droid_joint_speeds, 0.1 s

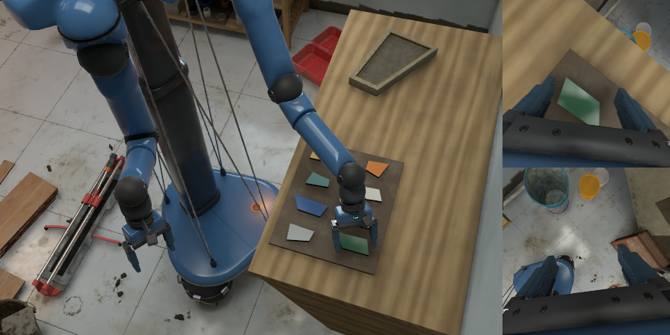R joints 35 -10 136 0 -106 149, 347 -399 198, 27 -18 -95, -8 -98 17, 94. L joints -12 26 60 13 -61 153, 664 47 60, 38 -28 -88, -58 -81 0, 94. Torso joints 806. Base. Camera 1039 -545 1511, -45 33 -83, 68 72 -8

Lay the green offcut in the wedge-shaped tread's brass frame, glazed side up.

[-0.01, 0.00, 0.00, -0.01, 0.00, 0.01, 0.00, 0.00, 0.00, -0.01, 0.00, 0.00, -0.01, 0.00, 0.000, 0.000, 0.000, 0.00]
